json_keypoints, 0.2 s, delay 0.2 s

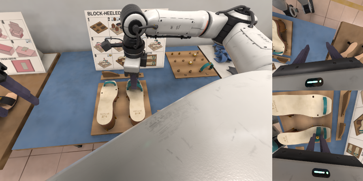R 392 -188 84, 0 0 -100, 79 -62 0, 19. L 456 202 158, 0 0 -100, 7 100 0, 76. Head -31 55. Camera 131 -38 462, 49 -30 -82, -52 -85 0
{"right": {"points": [391.6, -187.7, 203.9, 376.4, -176.0, 83.8, 407.0, -200.1, 83.9]}, "left": {"points": [456.5, 201.6, 277.8, 459.2, 249.8, 157.8, 452.8, 153.7, 157.7]}, "head": [-0.549, 0.958]}

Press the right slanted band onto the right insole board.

{"right": {"points": [391.9, -187.9, 203.9, 371.8, -172.4, 83.9, 411.8, -203.8, 83.9]}, "left": {"points": [456.5, 201.7, 277.8, 459.2, 249.9, 157.9, 452.8, 153.8, 157.8]}, "head": [-0.547, 0.958]}
